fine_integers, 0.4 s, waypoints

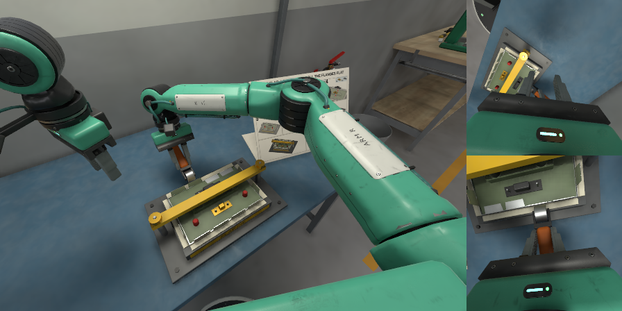R 566 76 948, -31 -14 -94, -39 92 0, 28. L 422 197 1111, 0 0 -100, 66 76 0, 41. Base. Head -10 45. Camera 136 -12 1396, 69 -12 -71, -17 -98 0
56636,7623,94771,5625,-27395,1038,2767,42216,19720,111141,10979,29417,20,4082,0,0,0,-1756,7860

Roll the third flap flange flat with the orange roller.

55267,7000,95221,5676,-27679,955,15,42222,19730,111127,10973,29421,12,4083,-4,-13,-2,-1746,7860
